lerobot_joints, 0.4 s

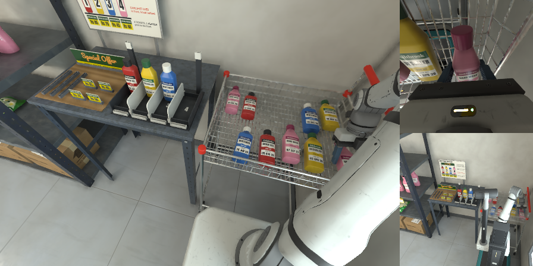R joints 25 27 109 -20 60 -16, 431 -250 847, -36 -16 -92, 9 -99 14, 59. Torso joints 389. Base. Camera -4 169 1413, 59 16 -79, 27 -96 0
{"j1.pos": 25.3, "j2.pos": 27.5, "j3.pos": 109.5, "j4.pos": -20.3, "j5.pos": 60.0, "j6.pos": -15.9, "grip.pos": 54, "t1.pos": 389.2, "forward.pos": 0.0, "left.pos": 0.0, "turn_left.pos": 0.0}

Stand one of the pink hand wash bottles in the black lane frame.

{"j1.pos": 19.6, "j2.pos": 15.4, "j3.pos": 113.2, "j4.pos": -13.4, "j5.pos": 62.0, "j6.pos": -15.2, "grip.pos": 44, "t1.pos": 389.3, "forward.pos": 0.0, "left.pos": 0.0, "turn_left.pos": 0.0}
